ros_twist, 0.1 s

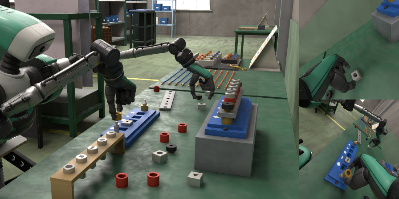R 537 -57 92, -1 0 -100, 3 100 0, 12, tips 15 28 124, 15 66 125, 7 45 63, -10 43 56, -22 42 51. L 735 374 53, 0 -1 -100, -98 -17 0, 27, tips 15 -18 124, 15 -76 125, 6 -44 74, -10 -41 66, -21 -39 60. Base. Camera 913 -1015 410, -26 93 -26, 96 28 0

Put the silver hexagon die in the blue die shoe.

right_twist: {linear: {x: -0.006, y: -0.008, z: -0.019}, angular: {x: 0.00, y: 0.00, z: 0.00}}
right_gripper: {position: 0.000}
right_thumb: {thumb_x: 0.000, thumb_y: 0.000, thumb_z: 0.000}
right_index: {index_x: 0.000, index_y: 0.000, index_z: 0.000}
right_middle: {middle_x: 0.000, middle_y: 0.000, middle_z: 0.000}
right_ring: {ring_x: 0.000, ring_y: 0.000, ring_z: 0.000}
right_little: {little_x: 0.000, little_y: 0.000, little_z: 0.000}
left_twist: {linear: {x: -0.007, y: -0.005, z: -0.067}, angular: {x: 0.00, y: 0.00, z: 0.00}}
left_gripper: {position: 0.019}
left_thumb: {thumb_x: 0.010, thumb_y: -0.053, thumb_z: -0.010}
left_index: {index_x: 0.010, index_y: 0.053, index_z: -0.010}
left_middle: {middle_x: 0.000, middle_y: 0.000, middle_z: -0.021}
left_ring: {ring_x: 0.000, ring_y: 0.000, ring_z: -0.020}
left_little: {little_x: -0.003, little_y: -0.011, little_z: -0.020}
cmd_vel: {linear: {x: 0.000, y: 0.000}, angular: {z: 0.00}}
